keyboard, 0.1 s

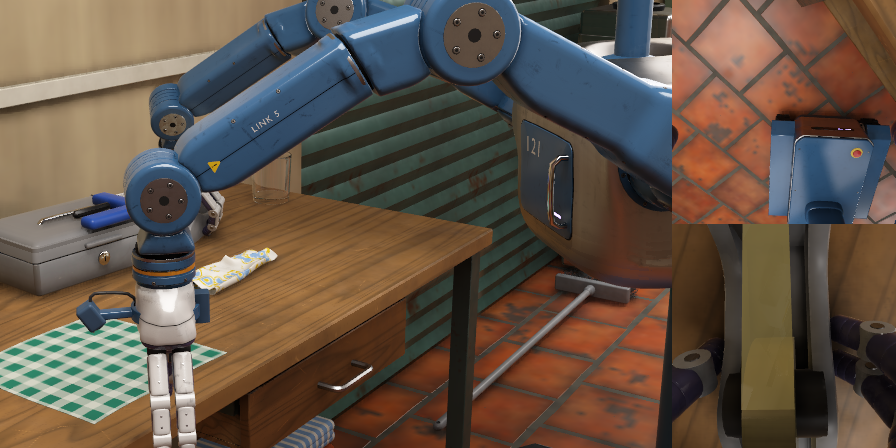R -247 542 1789, 5 91 42, 97 5 -22, 56, tips 0 -40 145, 12 33 147, -12 33 147. L -160 497 964, 0 100 0, -22 0 98, 126, tips 0 75 145, 12 -74 147, -12 -74 147. Camera 567, 0 29 96, 100 -1 0

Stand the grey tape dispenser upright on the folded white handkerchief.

R> x19 thumb 0 10 -4 index 0 -9 -2 middle 0 -9 -3
